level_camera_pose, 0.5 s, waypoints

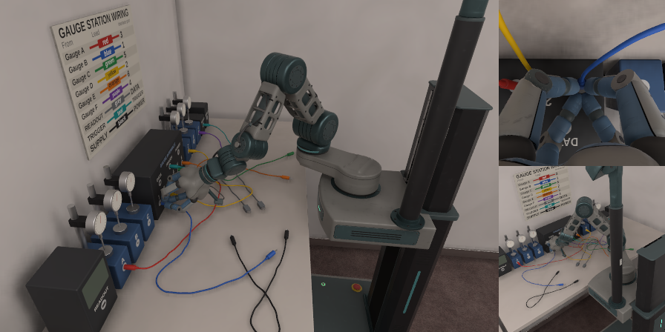R -258 645 861, -80 60 8, -49 -57 -66, 6, tips 0 -16 155, 16 0 155, 0 9 152, -10 0 152. Base. Camera 1566, 0 52 85, 100 0 0
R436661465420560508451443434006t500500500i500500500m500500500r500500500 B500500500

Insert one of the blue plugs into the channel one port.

R433661466419559508452443434000t500513492i478500486m500486491r514500491
